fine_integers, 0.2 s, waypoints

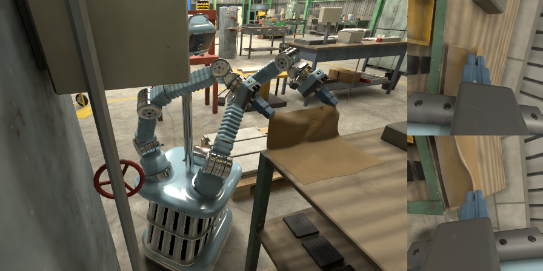R 151 415 1017, 26 86 -45, 35 35 87, 2. L -30 594 1018, 19 80 -57, 44 45 78, 2. Camera 860 537 1311, -78 -39 -48, -45 89 -1
15144,41496,101678,6904,25573,16336,195,-3036,59416,101832,-7698,-26336,-14326,194

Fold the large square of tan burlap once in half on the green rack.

18222,44509,100807,6713,25322,16561,0,-129,62231,100903,-7539,-26214,-15268,7
